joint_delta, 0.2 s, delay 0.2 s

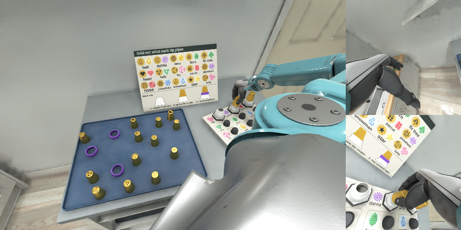R joints 82 117 -113 94 62 -22 47, 216 -713 910, 0 0 -100, 69 -72 1, 21, tips 16 28 124, 21 63 125, 4 66 125. L joints 124 26 -54 64 67 -115 31, 521 226 1426, 0 0 -100, -100 0 0, 96, tips 15 12 123, 21 -106 124, 4 -106 125. Torso joints 347. Base. Head -52 46. Camera 104 -64 1404, 43 -55 -72, -79 -62 0

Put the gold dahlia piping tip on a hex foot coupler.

R498494496495506502498485t501512497i499493498m500496499 L500500500500500500500500 B500500500
